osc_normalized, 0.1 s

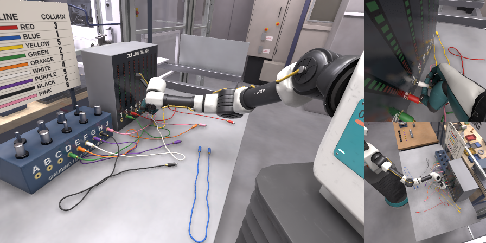R 413 -745 39, 56 -9 -82, -48 -84 -24, 2, tips 17 34 106, 19 57 108, 6 45 62, -10 43 56, -22 42 51. Base. Camera 400 186 515, -19 -86 -48, -98 17 8

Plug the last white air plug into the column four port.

[0.000, 0.000, 0.000, 0.000, 0.000, 0.000, 1.00, 0.000, 0.000, 0.000, 0.000, 0.000, 0.000, 0.000, 0.000, 0.000, 0.000, 0.000, 0.000, 0.000, 0.000, 0.000, 0.000, 0.000, 0.000]
